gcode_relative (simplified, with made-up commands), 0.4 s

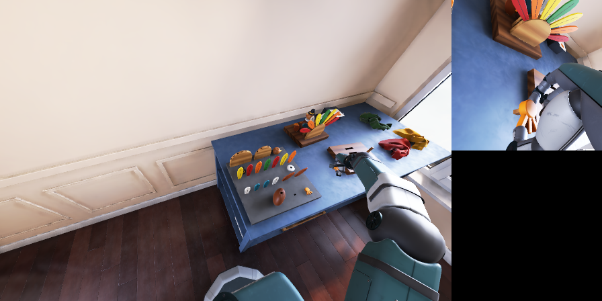R 668 456 178, 14 -12 -98, 64 77 0, 23, tips 16 21 106, 17 72 108, 6 45 63. Base. Head 70 50. Camera -34 246 855, 22 60 -77, 94 -34 0

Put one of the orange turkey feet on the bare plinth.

G91 G1 X0.3 Y-0.1 Z0.4 A-0.1 B-0.1 C-0.1 S7.5
M100 (base) 41.8 0.0 0.0
